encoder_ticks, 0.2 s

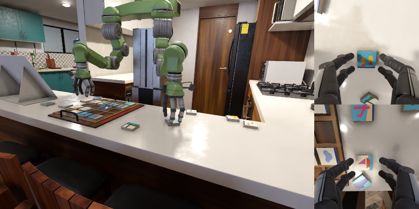R joints -6 -43 86 68 123 144 -141, 404 -160 1012, 0 0 -100, 1 -100 0, 60, tips 18 -38 147, 18 38 146, -18 38 147, -18 -37 147. L joints 31 4 53 53 125 141 -46, 483 442 993, 0 0 -100, 76 65 0, 59, tips 18 38 146, 18 -38 146, -18 -38 146, -18 38 147. Torso joints 824. Base. Camera 1120 675 1225, -87 -42 -26, -44 90 2
1974,1556,3028,2822,3452,3682,446,60,18,-38,147,18,38,146,-18,38,147,-18,-37,147,2404,2089,2646,2653,3474,3653,1527,59,18,38,146,18,-38,146,-18,-38,146,-18,38,147,824,0,0,2048

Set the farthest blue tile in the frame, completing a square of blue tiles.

1975,1556,3028,2822,3452,3682,445,60,18,-38,147,18,38,146,-18,38,147,-18,-38,147,2405,2089,2621,2665,3493,3626,1546,60,18,38,146,18,-38,146,-18,-38,146,-18,38,147,824,0,0,2048
